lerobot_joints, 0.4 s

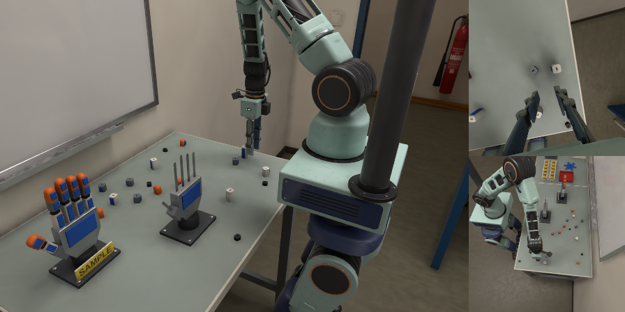R joints 9 43 -32 121 48 29 -80, 355 -240 77, 0 0 -100, 5 -100 0, 39. Torso joints 435. Base. Camera -124 759 644, 42 -77 -48, -87 -49 1
{"j1.pos": 9.3, "j2.pos": 43.0, "j3.pos": -31.6, "j4.pos": 121.3, "j5.pos": 47.6, "j6.pos": 28.8, "j7.pos": -80.0, "grip.pos": 28, "t1.pos": 434.7, "forward.pos": 0.0, "left.pos": 0.0, "turn_left.pos": 0.0}

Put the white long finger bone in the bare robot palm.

{"j1.pos": 7.9, "j2.pos": 43.2, "j3.pos": -33.9, "j4.pos": 118.2, "j5.pos": 45.3, "j6.pos": 32.4, "j7.pos": -76.5, "grip.pos": 28, "t1.pos": 434.7, "forward.pos": -0.1, "left.pos": 0.1, "turn_left.pos": 0.0}
